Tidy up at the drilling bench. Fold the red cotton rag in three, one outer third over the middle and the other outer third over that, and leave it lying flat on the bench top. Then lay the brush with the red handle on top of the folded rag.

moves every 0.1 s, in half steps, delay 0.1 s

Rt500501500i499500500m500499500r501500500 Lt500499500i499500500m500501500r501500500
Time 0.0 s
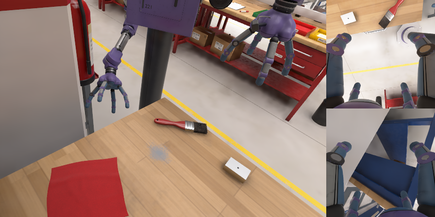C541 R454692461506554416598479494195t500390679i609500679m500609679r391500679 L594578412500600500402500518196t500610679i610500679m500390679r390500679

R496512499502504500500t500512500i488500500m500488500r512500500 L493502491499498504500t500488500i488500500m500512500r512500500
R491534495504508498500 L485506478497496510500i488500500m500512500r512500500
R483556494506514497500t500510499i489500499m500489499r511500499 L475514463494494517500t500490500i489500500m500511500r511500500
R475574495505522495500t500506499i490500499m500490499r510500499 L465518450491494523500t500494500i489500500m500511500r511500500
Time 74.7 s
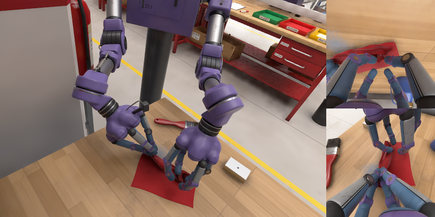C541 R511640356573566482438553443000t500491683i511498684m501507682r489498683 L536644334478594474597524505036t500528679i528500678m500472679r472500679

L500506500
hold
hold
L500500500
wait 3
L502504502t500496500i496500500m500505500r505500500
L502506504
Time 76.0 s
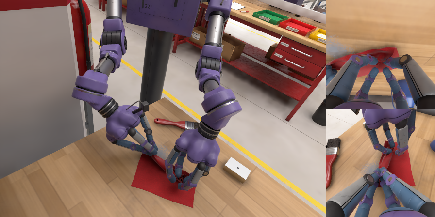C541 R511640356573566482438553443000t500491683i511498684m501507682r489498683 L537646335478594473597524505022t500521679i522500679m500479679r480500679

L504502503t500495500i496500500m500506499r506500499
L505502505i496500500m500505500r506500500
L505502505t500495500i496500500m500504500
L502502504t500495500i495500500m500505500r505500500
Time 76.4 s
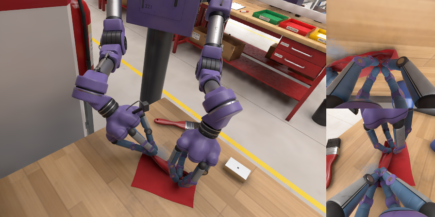C541 R511640356573566482438553443000t500491683i511498684m501507682r489498683 L538647336478594474597524505011t500516679i518500679m500485679r486500679

L502500504t500495500i495500500m500505500r506500500
L502500504t500495500i495500500m500505500r506500500
Lt500494500i494501500m500506500r508500501
Lt500493499i492501499m500508500r509500500
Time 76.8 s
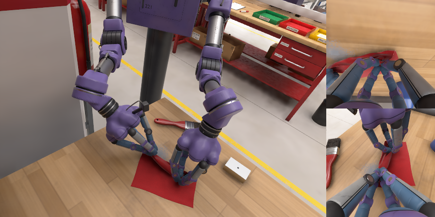C541 R511640356573566482438553443000t500491683i511498684m501507682r489498683 L538647337478594473597524505006t500513681i516499681m500487681r489500682

Lt500491498i491501498m500510500r510500498
L502498500t500489498i495501497m500511498
L502492502t500483491i479501488m500524488r523500488
L504484501500502500500t500474483i465502477m499540476r538500476
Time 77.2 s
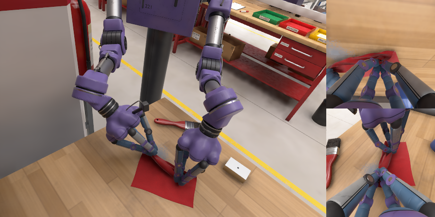C541 R511640356573566482438553443000t500491683i511498684m501507682r489498683 L539646337478594474597524505000t500510683i514498682m502491683r490499684

L506480503t500467475i455502466m498548465r550501464
L508478503500504500500i456501467
L511478507500506500500t500467477m498545467r548499465
L513480506500506500500
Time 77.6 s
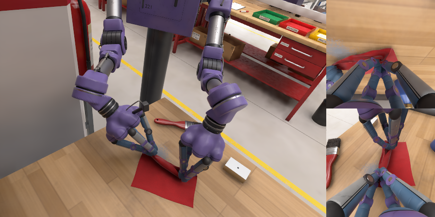C541 R511640356573566482438553443000t500491683i511498684m501507682r489498683 L540642338477594474597524502000t500511682i514500681m502494682r492501683

L515486508502506500500
L513490508502506500500
L509494505
L502498502500502500500
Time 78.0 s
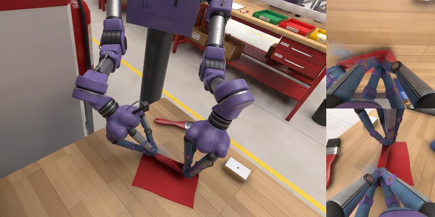C541 R511640356573566482438553443000t500491683i511498684m501507682r489498683 L543639339476594475597524499000t500511682i513500681m502494682r492501683

hold
hold
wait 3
R500500502500498500500 L507498505500508500500
R501500506500496500500 L513494510500514500500
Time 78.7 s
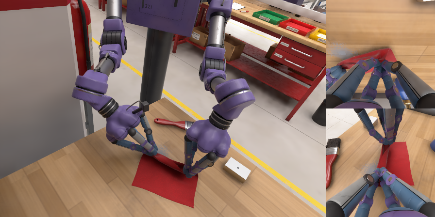C541 R511640356573566482438553442000t500491683i511498684m501507682r489498683 L543639340476594476597524497000t500511682i513500681m502495682r492501683

R501502508500494500500 L520494514500518500500
R499502510500492500500 L520496516500522500500
R499502510500492500500 L520500518500526500500
R501502510500492500500 L521502522500528502500
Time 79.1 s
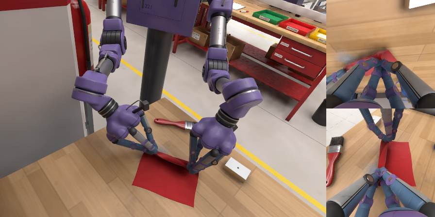C541 R511640358574566485441553439000t500491683i511498684m502507682r489498683 L547638343472594479595524481000t500511682i513500681m502495682r492502683

R501504510500494500500 L521504524500526502500
R501504510500494500500 L521508524500526502500
R501504510500494502500 L519510522500522502500t500466477
R501504510500494502500 L517512520500516502500
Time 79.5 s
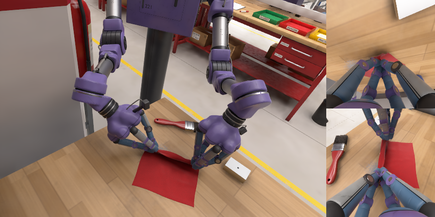C541 R512641360575566489444553437000t500491683i511498684m502507682r489498683 L551639348467593484590525464000t500511682i513500681m502495682r492502683

R499504508 L514512516500510502500
R499502506502496502500 L510512513498508502500
R499502504 L507508507
hold
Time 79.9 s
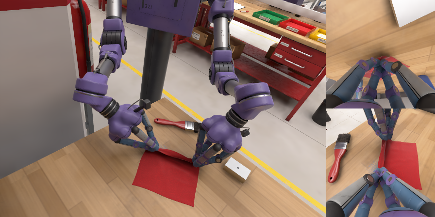C541 R513641362574566491445553436000t500491683i511498684m502507682r489498683 L552642351465592486587527459000t500511682i513500681m502495682r492502683

hold
hold
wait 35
R496498497500502500500 L499494494
R495494495500504500500 L494490487500496498500
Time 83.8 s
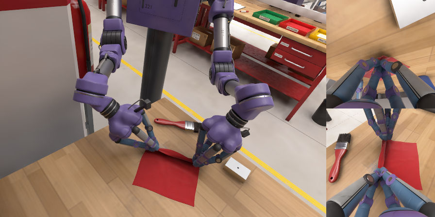C541 R513641362575566491445553436000t500492683i511498684m502507682r489498683 L552641351465592486587527459000t500511682i513500681m502495682r491502683

R495494493500506500500 L491488479500494498500
R495494491500506500500 L491490477502492498500
R497496488500506500500 L489492473500492500500
R495496489500508500500 L489498473500490500500
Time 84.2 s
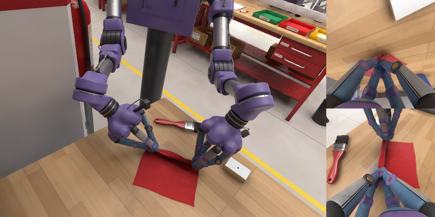C541 R512640360574566488443554438000t500492683i511498684m502507682r489498683 L550639346466593485589527463000t500511682i513500681m502495682r492502683

R497498490 L493500475500490500500
R497498492498506500500 L493500479500492498500
R499500494 L496500486498496498500
R500500498500502500500 L498498496498498500500
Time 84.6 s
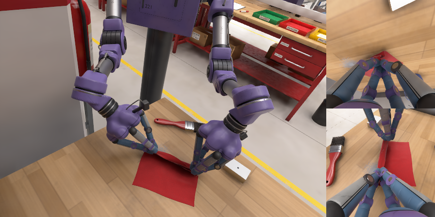C541 R511640358574566485440553440000t500492683i511498684m501507682r489498683 L548639342467593483591527468000t500511682i513500681m502495682r492502683

R500500500
hold
hold
R499498492500506500500t500533479i453502467m499457469r543502468
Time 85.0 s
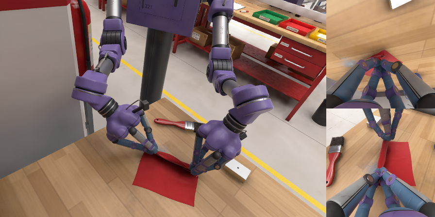C541 R511640358574566485440553440000t500492683i511498684m501507682r489498683 L548639342466593483591527468000t500511682i513500681m502495682r492502683

R498498482500512500500t500518488i472502481m499476484r525502482
R495498478500516500500t500494495i502502495m499505494r498502492
R495498476500516500500t500481497i510501494m499519497r484502498
R495498476500516500500t500482498i515501496m498523497r479503500
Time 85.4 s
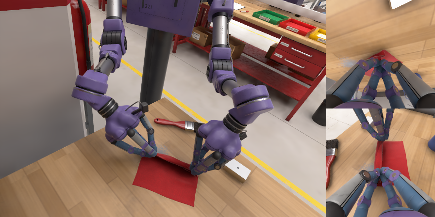C541 R511640353572566478435554447006t500486679i514499680m501512679r484499679 L548639342467593483591527468000t500511682i513500681m502495682r491502683

R497496476500516500500t500487500i514501499m499519500r485502500
R497498478498516500500m500508500r496500498 L500502498
R495494478498516500500m500501500r502500498 L499504496
R490486483 L499504494
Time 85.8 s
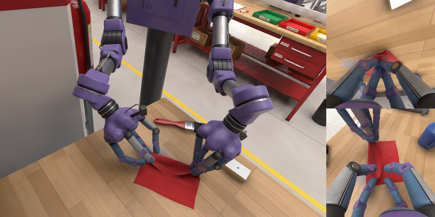C541 R510639348569565470429554454036t500473679i527500679m500529678r471500679 L548640341467593483591527468000t500511682i513500681m502495681r491502683

R482474488 L499506492
R479468491 L499506492
R479466491 L499506494
R479466493 L499504494
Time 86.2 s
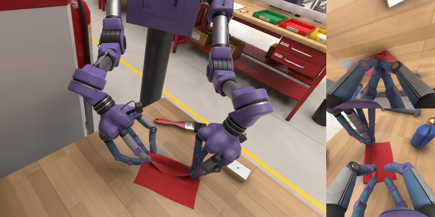C541 R506633346569565468428553455036t500473679i527500679m500528678r472500678 L548641340467593483591527468000t500511682i513500681m502495681r491502683

R481468492 L499502494
R487480496
hold
hold
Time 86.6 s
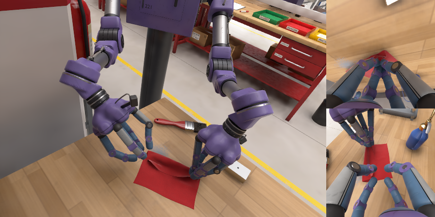C541 R503629345569566468428553455036t500473679i527500679m500528678r472500678 L548641339467593483591527468000t500511682i513500681m502495681r491502683

R500500500 L500502500
hold
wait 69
L503498510
L509498521
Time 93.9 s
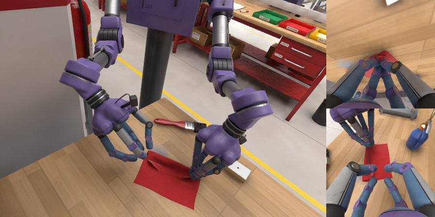C541 R503629345569565468428553455036t500473679i527500679m500528678r472500678 L548641340467593483591527468000t500511682i513500681m502495681r491502683

R500500500 L512498529
L512502533
L510506531
L510514531
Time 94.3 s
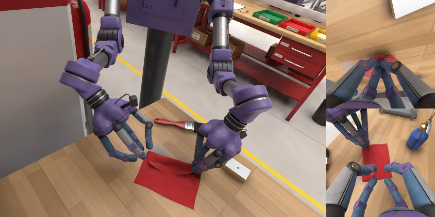C541 R503629345569565469428553455036t500473679i527500679m500528678r472500678 L551641346467593482591526468000t500511682i513500681m502495681r491502683

L509518527
L507516521
L503510512
hold
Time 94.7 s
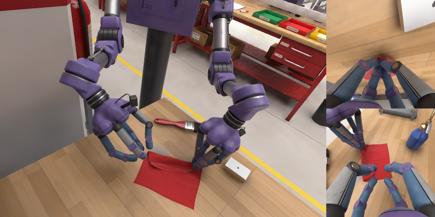C541 R503629345569565468428553455036t500473679i527500679m500528678r472500678 L552644351467593482591527468000t500511682i513501681m502495681r491502683

hold
hold
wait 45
L497498490500502500500
L492498481500506500500
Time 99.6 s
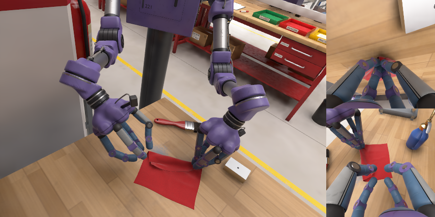C541 R503629345569565468428553455036t500473679i527500679m500528678r472500678 L552644351467593483591527468000t500511682i513501681m502495681r491502683

L487498473500510500500
L484498470500512500500
L486500468500514500500
L486504468498514498500
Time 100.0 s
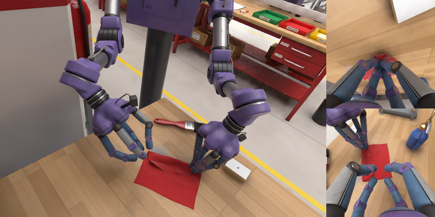C541 R503629345569566468428553455036t500473679i527500679m500528678r472500678 L549644345465593486588527461000t500511682i513501681m502495681r491502683

L486506471498512498500
L489506477498510500500
L494504487500506500500
hold
